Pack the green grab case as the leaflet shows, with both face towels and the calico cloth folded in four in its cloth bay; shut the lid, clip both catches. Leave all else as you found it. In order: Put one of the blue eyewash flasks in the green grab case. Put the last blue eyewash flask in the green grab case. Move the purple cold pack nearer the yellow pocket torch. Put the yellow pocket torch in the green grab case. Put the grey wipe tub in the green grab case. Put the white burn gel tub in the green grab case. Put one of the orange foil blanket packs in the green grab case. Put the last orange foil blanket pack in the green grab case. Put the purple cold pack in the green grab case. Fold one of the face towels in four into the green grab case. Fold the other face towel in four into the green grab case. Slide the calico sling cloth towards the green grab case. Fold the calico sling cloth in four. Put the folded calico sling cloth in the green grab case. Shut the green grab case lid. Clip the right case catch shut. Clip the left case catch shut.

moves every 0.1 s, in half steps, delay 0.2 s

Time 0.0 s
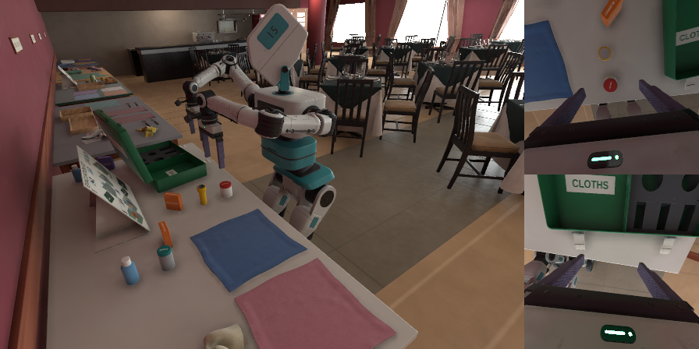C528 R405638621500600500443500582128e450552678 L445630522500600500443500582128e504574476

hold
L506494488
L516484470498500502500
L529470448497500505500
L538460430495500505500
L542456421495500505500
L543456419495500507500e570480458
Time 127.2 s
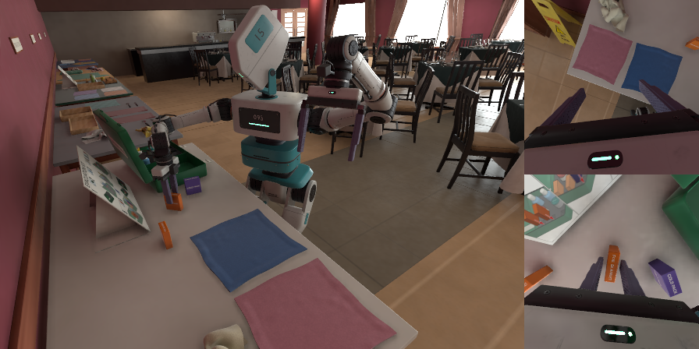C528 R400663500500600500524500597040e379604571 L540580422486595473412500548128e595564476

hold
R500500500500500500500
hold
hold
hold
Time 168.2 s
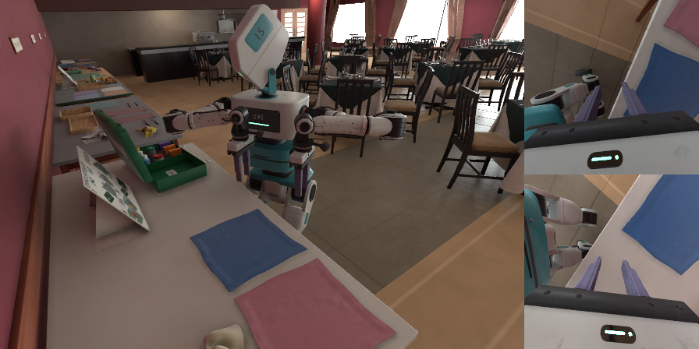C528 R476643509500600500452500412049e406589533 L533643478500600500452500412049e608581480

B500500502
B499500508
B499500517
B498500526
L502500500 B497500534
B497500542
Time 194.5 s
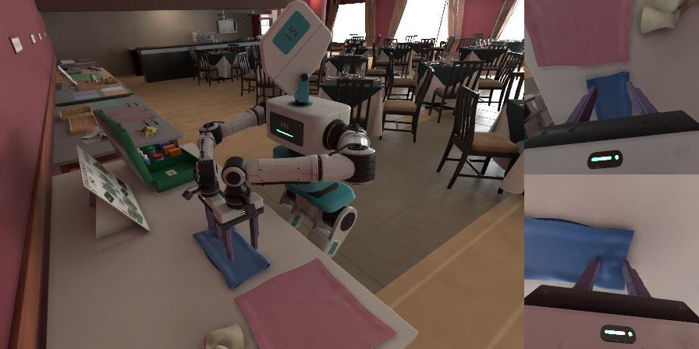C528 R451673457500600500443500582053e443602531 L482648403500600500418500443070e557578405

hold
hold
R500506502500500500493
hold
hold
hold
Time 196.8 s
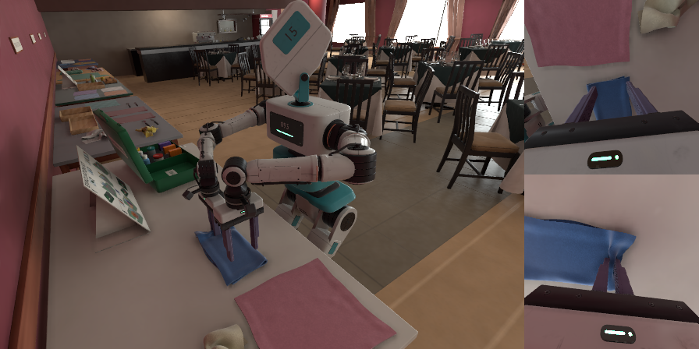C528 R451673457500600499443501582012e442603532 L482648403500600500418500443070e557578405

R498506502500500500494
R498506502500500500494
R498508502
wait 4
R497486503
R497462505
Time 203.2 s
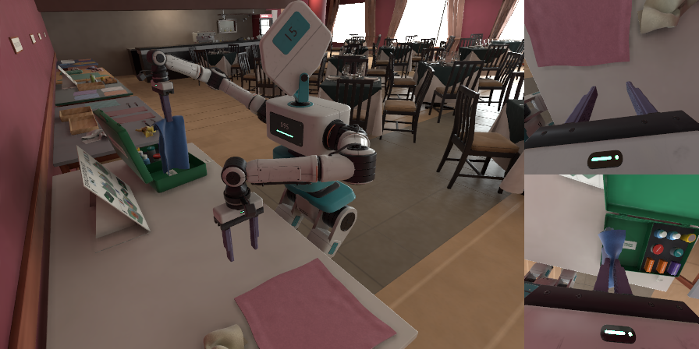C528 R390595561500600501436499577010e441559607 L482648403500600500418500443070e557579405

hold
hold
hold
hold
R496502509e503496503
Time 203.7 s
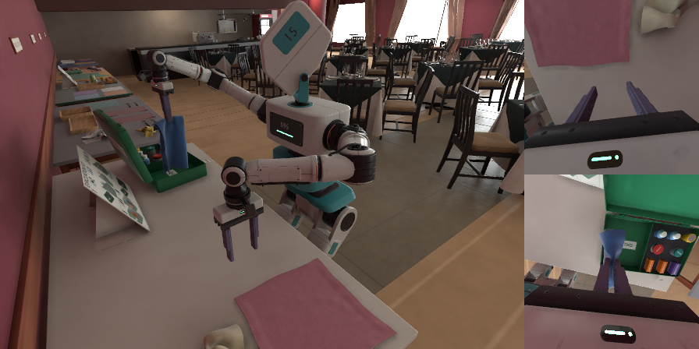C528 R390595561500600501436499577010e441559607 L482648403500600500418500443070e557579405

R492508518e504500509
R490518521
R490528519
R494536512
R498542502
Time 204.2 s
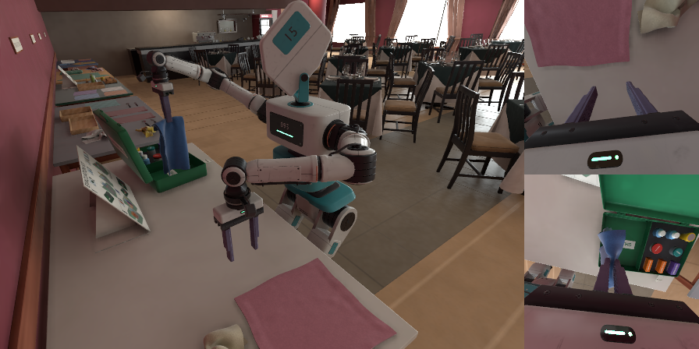C528 R389597564500600500436500577010e442560609 L482648403500600500418500443070e557579405

R500544500
R500544500
R495542507498500500500
R489538513
R484534518
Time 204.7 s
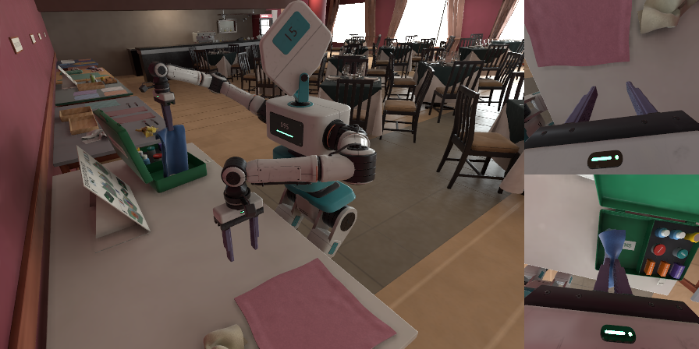C528 R388609566500600501436499577010e441565613 L482648403500600500418500443070e557579405

R480532521e502508508
R481532525
R481532525
R481532523
R481530523
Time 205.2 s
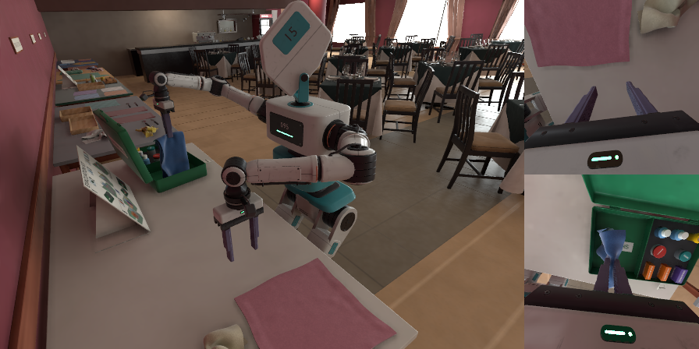C528 R384618571500600500436500577010e441569616 L482648403500600500418500443070e557579405

R481532525
R481532523
R484524518
R488514511
R495506505
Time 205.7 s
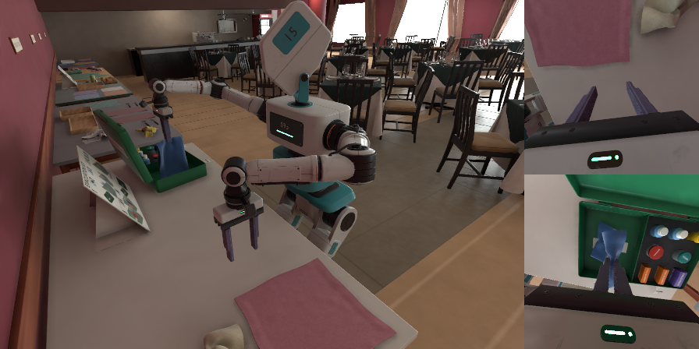C528 R379627577500600500436500577010e441573617 L482648403500600500418500443070e557579405

hold
hold
R500500500
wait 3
R497506505
R492514508
R487522513
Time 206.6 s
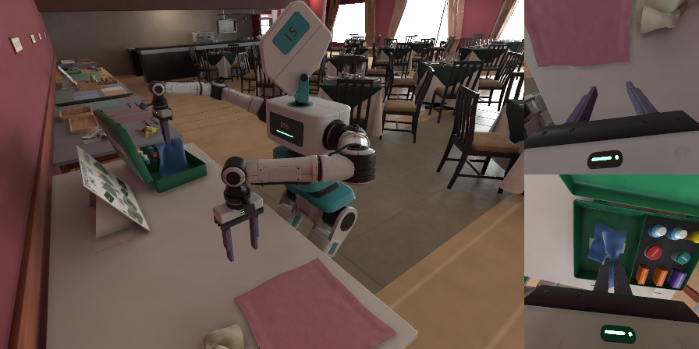C528 R377629579500600500436500577010e441574618 L482648403500600500418500443070e557579405

R483526516
R484530518
R484530518
R481528517
R481528517
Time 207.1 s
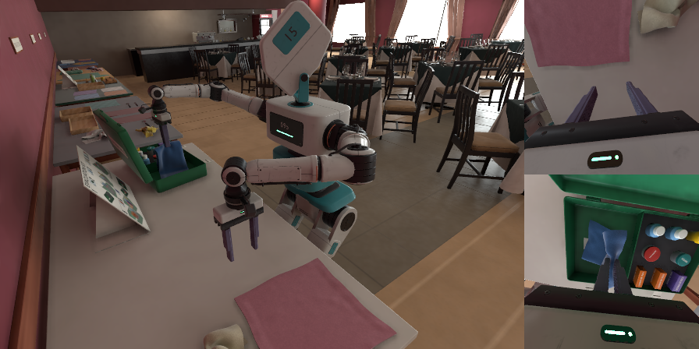C528 R374635583500600500436500577010e440576617 L482648403500600500418500443070e557579405

R483528516
R484528518
R482528518
R483528516
R486522511
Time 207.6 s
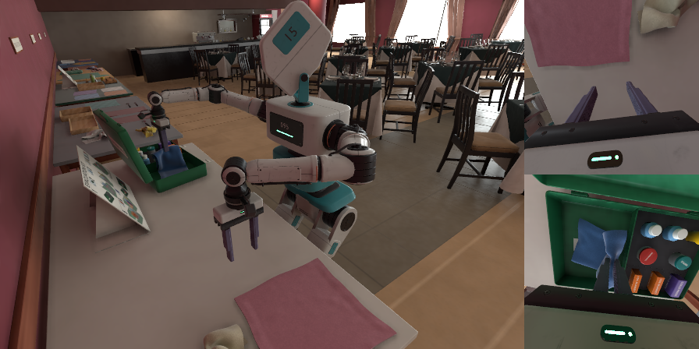C528 R369643587500600500436500577010e438579616 L482648403500600500418500443070e557579405

R490514508
R495506505
hold
hold
hold
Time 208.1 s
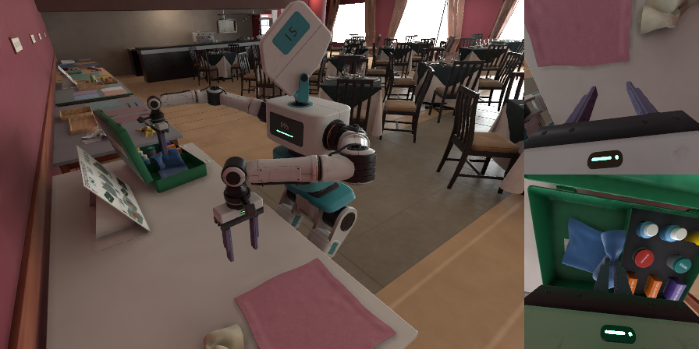C528 R366649591500600500436500577010e437581614 L482648403500600500418500443070e557579405

hold
hold
hold
hold
hold
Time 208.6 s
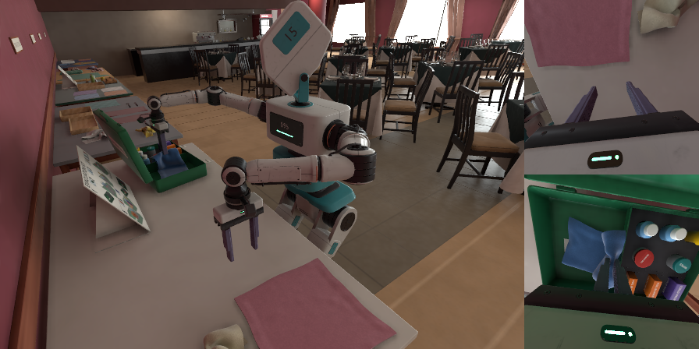C528 R366649591500600500436500577010e437581614 L482648403500600500418500443070e557579405

hold
R507502494502504500500
R515504486504510501500
R522506481507514505500
R528506477507518505500
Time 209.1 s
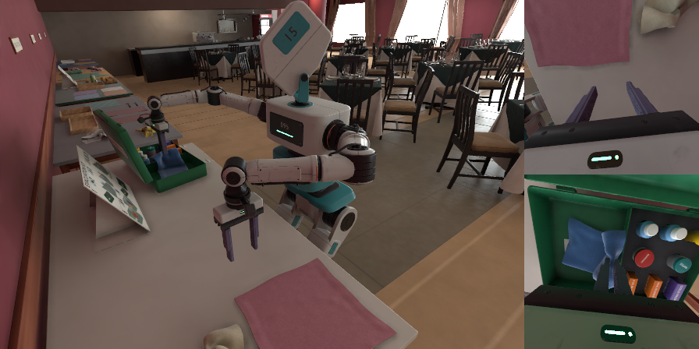C528 R366649590500600500437500578010e437581615 L482648403500600500418500443070e557579405

R528508477507518505500
R527512475510516506500
R523516474512512506500
R521518473512508506500
R519522473513506505500
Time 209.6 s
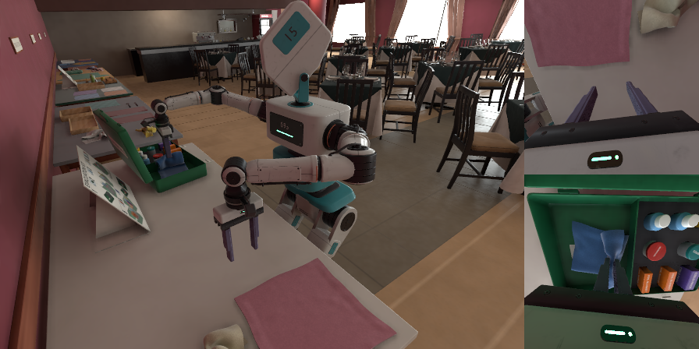C528 R373651584495600509449490586010e440581619 L482648403501600500418501443070e557579405

R515524474514506507500
R513524475512504508500e491508486
R512524479510502506500
R510526481509502504500
R509526484509502504500
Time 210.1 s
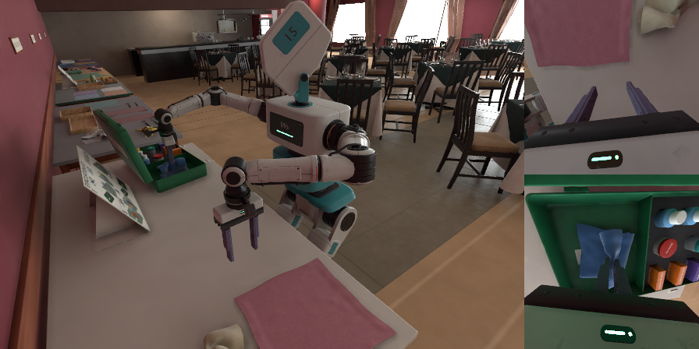C528 R378657577490597521456476587010e437581615 L482648403501600500418500443070e557578405

R509528486507500505500
R505528487505500505500
R504522491505500503500
R503514493504500501500
R503508495
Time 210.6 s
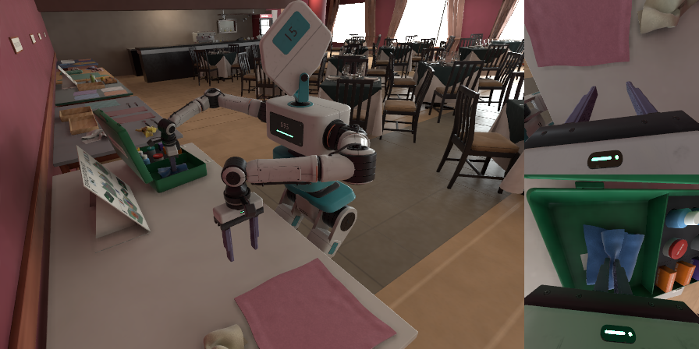C528 R380664572486595529458468585010e435583610 L482648403500600500418500443070e557578405

hold
hold
hold
R503500497500500500510
R509498494500500500540
R512492489500500500540
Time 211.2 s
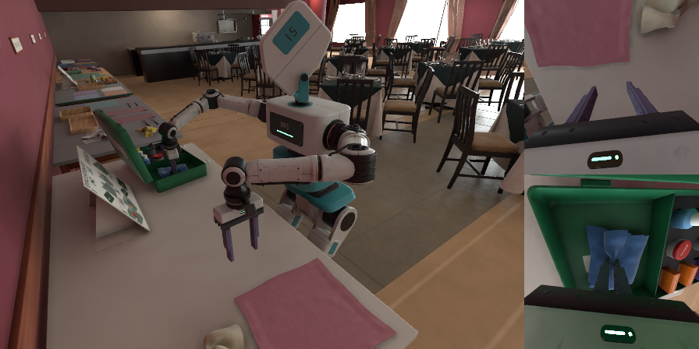C528 R381666571485594531458466584010e434583609 L482648403500600500418500443070e557578405

R513480487500500500540
R513464483496500499520
R509452484489500496504
R507446486486500493500e509484514
R507444484484500491500e509482512
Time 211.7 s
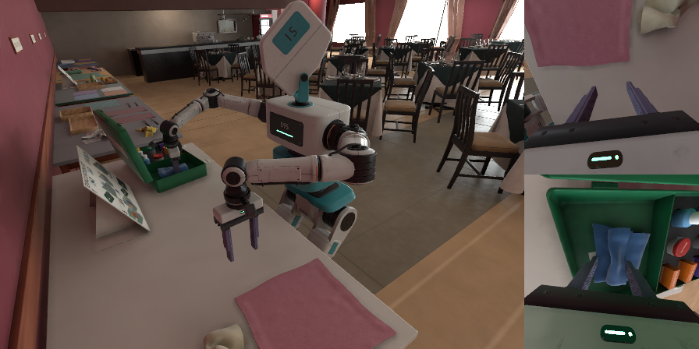C528 R384662568485594529458467584066e434582609 L482648403501600500418501443070e557578405

R513438483483498489500
R517432484481494490500
R526428486479486488500
R534428488479482488500
R530442489483486489500
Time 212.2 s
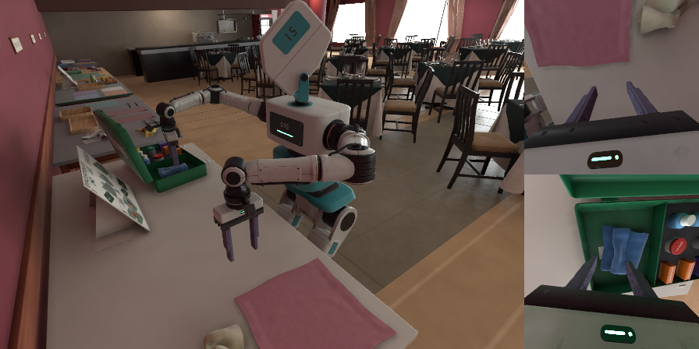C528 R387645564492599514454484587069e437578614 L482648403500600500418500443070e557578405

R521460493490490492500
R509482496495494495500
hold
hold
R500500500
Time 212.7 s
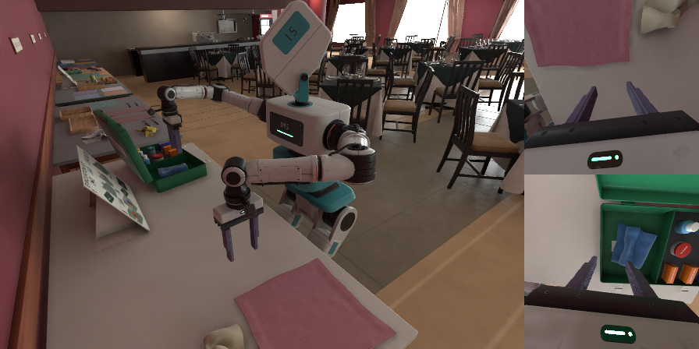C528 R393632561499600500443500582069e440578619 L482648403500600500418500443070e557578405

hold
R495506505500502500493
R487516515
R478526528502504500477
R467536536502508500500
R462540541500508500474e504508507
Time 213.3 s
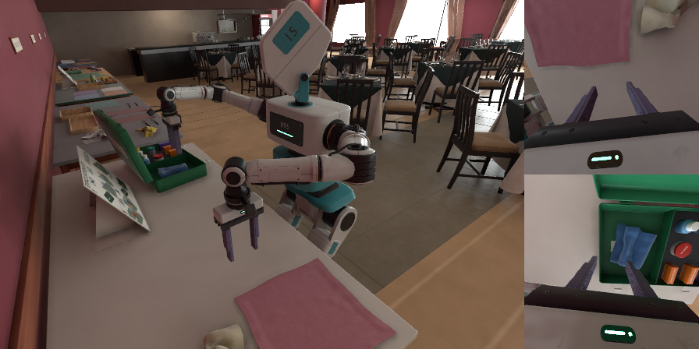C528 R392633563500600500444500583069e440578619 L482648403500600500418500443070e557578405

R463542543500508500500e504508507
R463540543500508500484e501510504
R463542543500508502500
R464544539500508502492
R469546536500508500500
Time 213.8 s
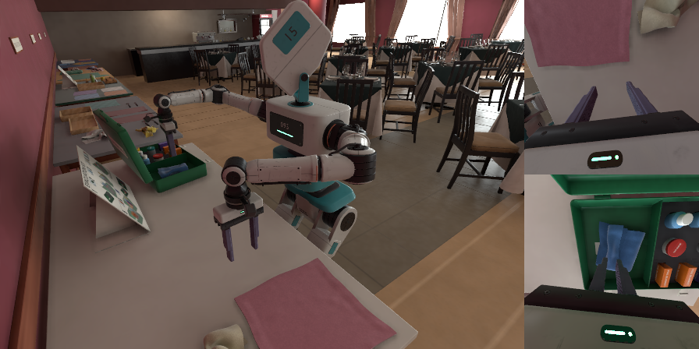C528 R382644574501600500450500587014e441581620 L482647403500600500418500443070e557578405

R478548528500506500495
R486552518
R492552508
R496550501
R500542500500500502500
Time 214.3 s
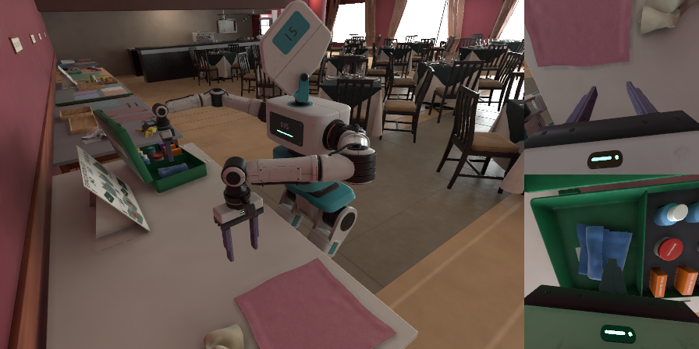C528 R375657582501600500455501589000e440585619 L482648403500600500418500443070e557578405

R500532500
R500520500
hold
hold
hold
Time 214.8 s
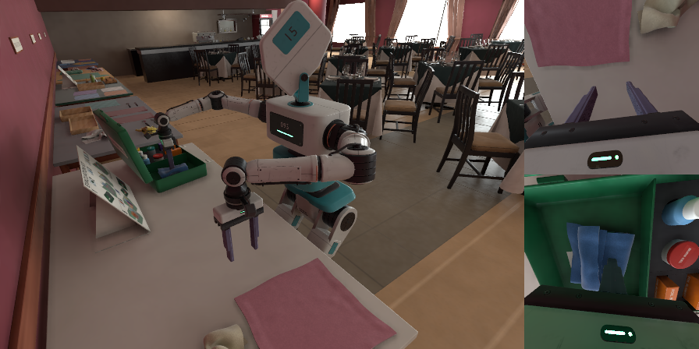C528 R374667583500600500455500589000e439587619 L482648403500600500418500443070e557578405

R505500493
R507500486
R510500479e499490496
R513500475
R514498470
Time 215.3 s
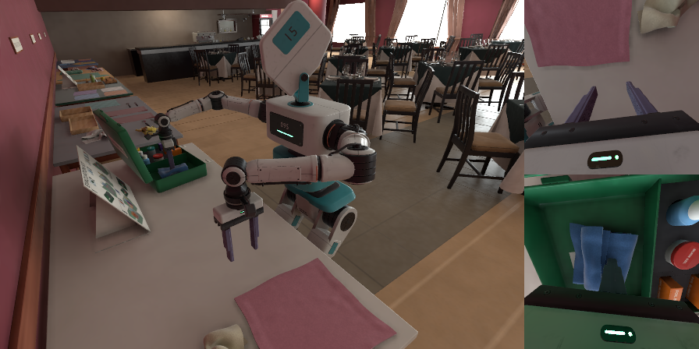C528 R376668581500600500455500589000e439588619 L482648403500600500418500443070e557578405

R514498472
R514500472
R516500472
R514500472
R514500472
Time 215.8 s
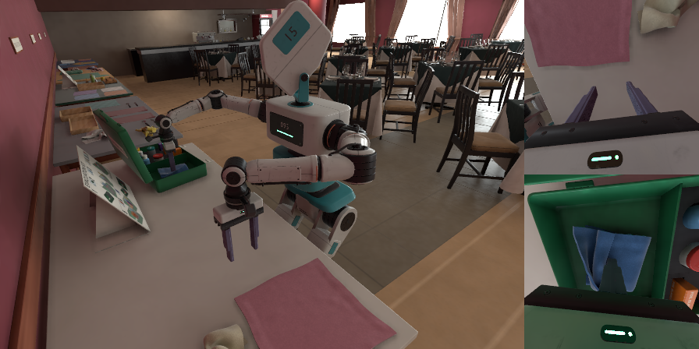C528 R379667573500600500455500589000e438586618 L482648403501600500418500443070e557578405

R514500472
R514500472
R512498479
R507500486
R503500493
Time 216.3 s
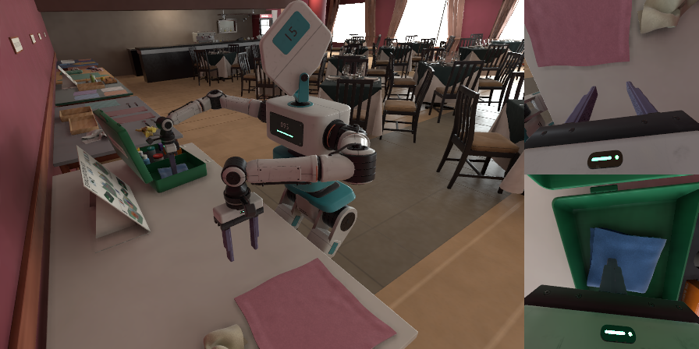C528 R383667565500600500455500589000e437586616 L482648403500600500418500443070e557578405

hold
hold
R502476500 L508504498500500500503
R502448498 L514508499500500500505
R503422495 L522510497
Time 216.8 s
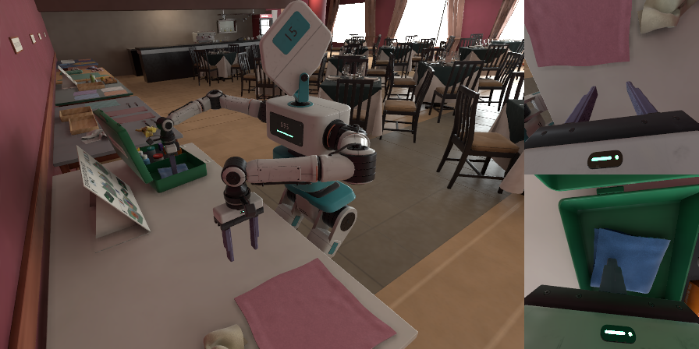C528 R384667564500600500455500589000e437586615 L482648403500600500418500443070e557578405

R507410494500498500510e507474505 L526512496500500500508
R520418489500486500507e507472505 L528516496500502500500
R535438482500472500509 L528516496500502500504
R541464481500466498500 L526514496500502500500
R541484481502464498512 L526514498500502500503
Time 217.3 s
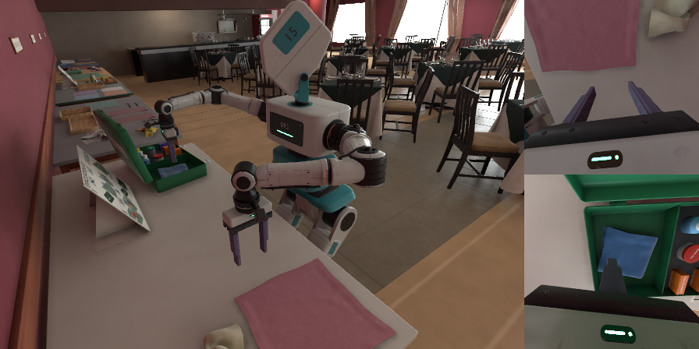C528 R387646562499600500449500586000e439580617 L488651402500600500417500444082e562580404

R541494481502464500500 L528516498
R541496481500464500504 L528516496500502500503
R541498483500464498500 L528514496
R541498481500464498504 L526514496502502500503
R541498481500464498500 L526514496
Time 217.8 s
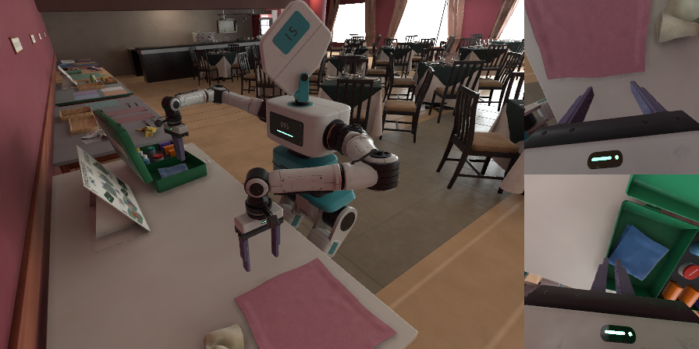C528 R398642557499600500423499564016e440580619 L496655401500600500416500445088e570582402

R541498481500464500504 L528514498500502500503
R543500480500466500500 L528514498
R543498480500466498504e502492502 L528516496500502500503
R541498481500464498500 L528516496
R541498481500464498504 L526516496
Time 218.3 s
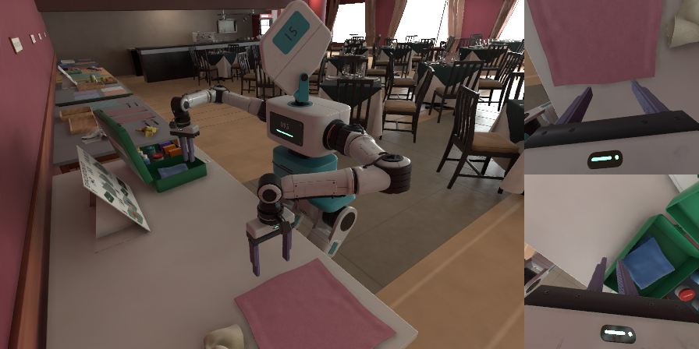C528 R410642551500600500406500534028e440580620 L503659401500600500415500447097e577584402

R541498483500464500500 L520516498
R541498483500464500504 L516518498500502500503
R541498481500464498500 L512520499
R541500481500464498504 L510520498
R541500481500466500500 L504520499
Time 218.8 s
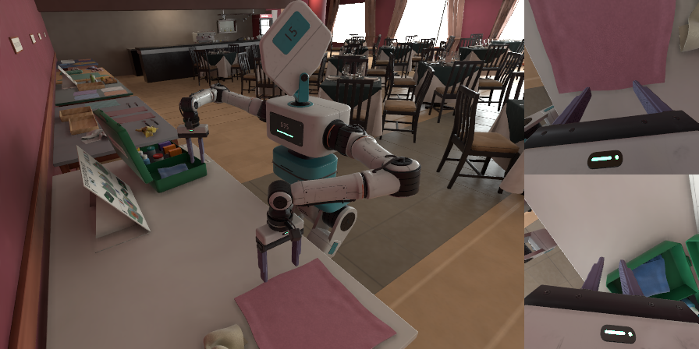C528 R421641546500600500400500500036e440579619 L509664400500600500415500448100e583586402

R541498481500466500504 L502518500
R543498480500464498500 L500516500
R543498480500464498504e495486487 L500516500
R541498481500464498500 L500518500
R539498481500466500500 L500518500
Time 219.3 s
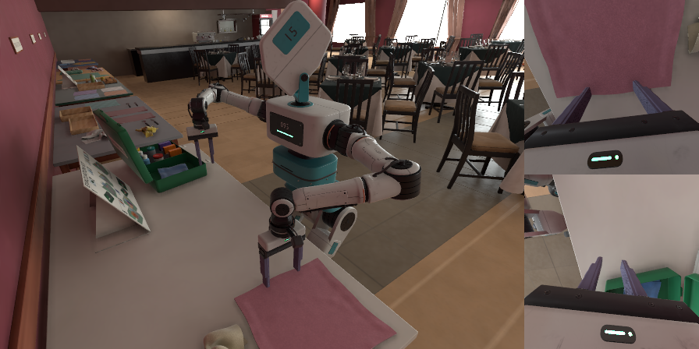C528 R433641541500600500406500466048e439577616 L510669400500600500415500448100e584588402

R532500487500474500500 L500512500
R521498491500482498500 L500508500
R511498495498490498500
R503500497500496500503
R500500500500500500500
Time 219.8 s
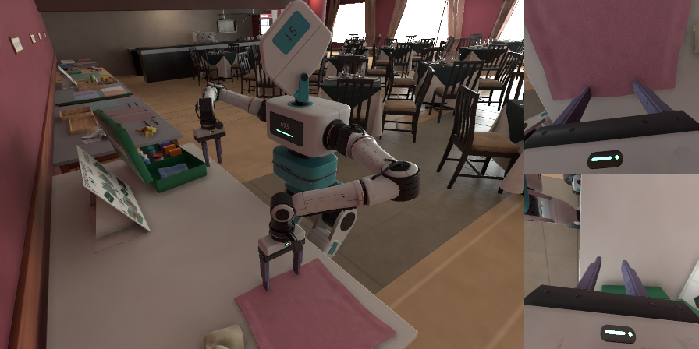C528 R441640537500600500417500444048e437575612 L510673400500600500415500448100e584589402

hold
hold
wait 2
L500502500
hold
L500502500
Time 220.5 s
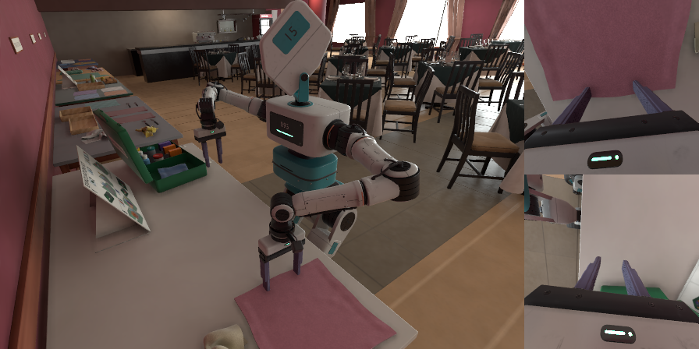C528 R441640537500600500417500444051e437575612 L510672400500600500415500448100e584589402

L500502500
L500504500
hold
L497502505
L492502512
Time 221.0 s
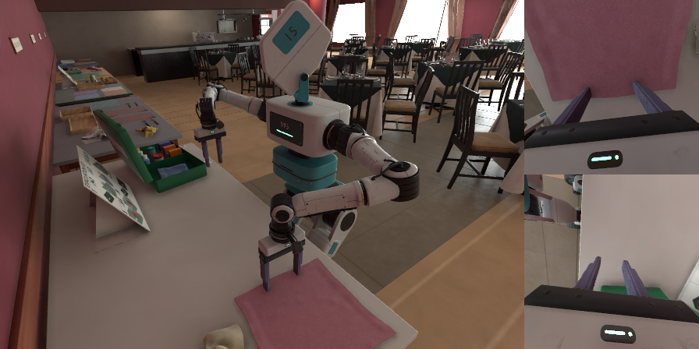C528 R441640537500600500417500444051e437575612 L510673400500600500415500448100e584589402

L484502520
L478502530
L474502539
L468502548500498500500
L462502552
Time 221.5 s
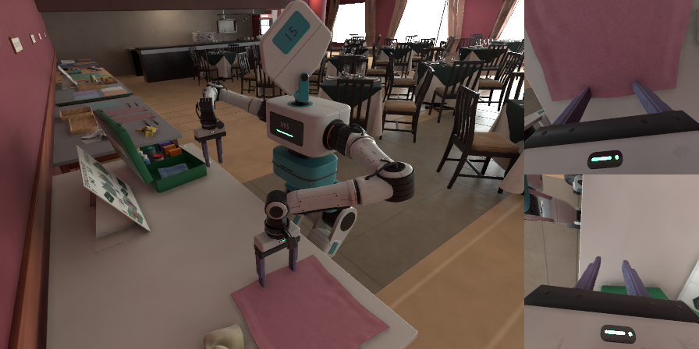C528 R441640537500600500417500444051e437575612 L506673405500600500415500448100e580589402

L463502553
L463504553
L463502553500498500500
L463502553
L461504554
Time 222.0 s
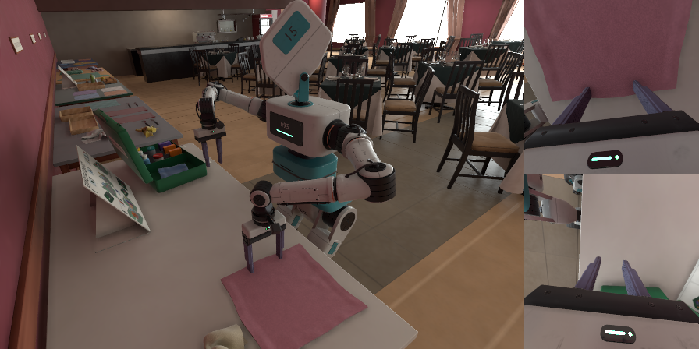C528 R441640537500600500417500444051e437575612 L497673419500600500415500447100e569589402

L461504554
L461502554502498502500
L463502553
L463502553
L461502554
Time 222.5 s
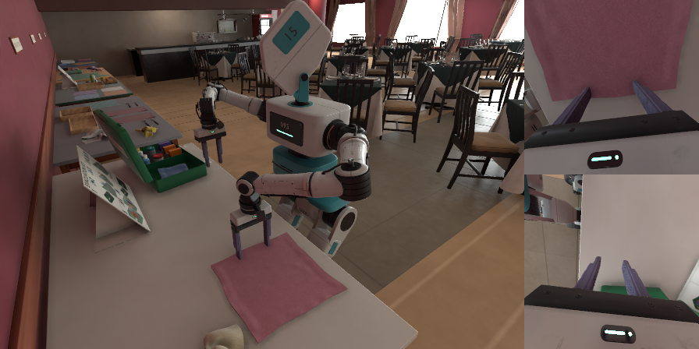C528 R441640537500600500417500444051e437575612 L486673434500600500416500446100e555590404

L461502554500498500500
L461502554
L461502554
L463502553
L463502553
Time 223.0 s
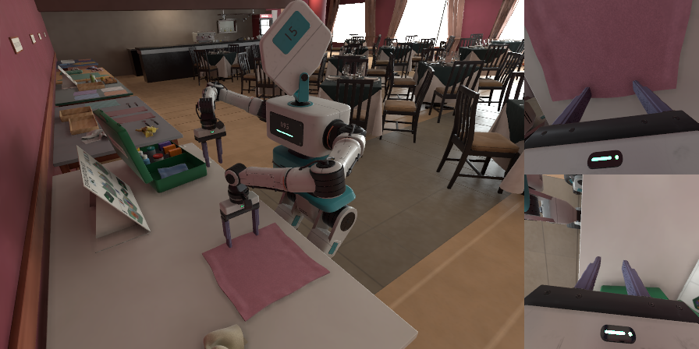C528 R441640537500600500417500444051e437575612 L476673448500600500417500445100e540591409

L461502554500498502500
L461502554
L460502552
L460502552
L464502549502498500500
